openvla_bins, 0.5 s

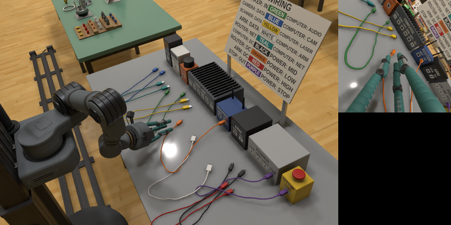R -8 56 1307, 67 -20 71, 18 -89 -42, 25. Base. Camera 963, -12 -73 -67

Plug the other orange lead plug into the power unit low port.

155 111 153 127 127 129 49 128 128 128
